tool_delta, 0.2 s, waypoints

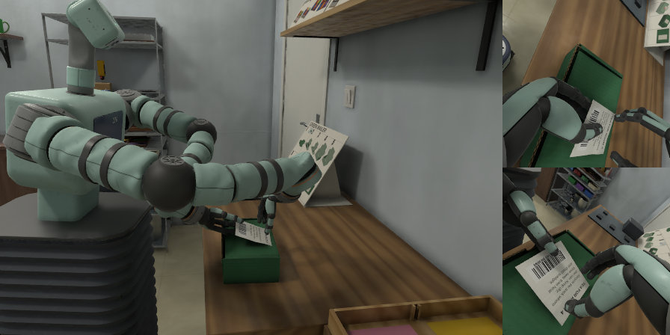R 40 368 794, -21 98 -1, -20 -4 98, 44, tips 12 11 104, 18 68 106, 4 68 105. L -26 370 802, 98 17 6, 17 -77 -61, 17, tips 13 -25 104, 18 -54 105, 3 -54 106. Camera 1276, 0 27 96, 100 -2 0

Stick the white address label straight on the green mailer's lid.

R500500500499499501501t500500500i500500500m499500500 L499499499500500500499t500501500i499500500m500500500
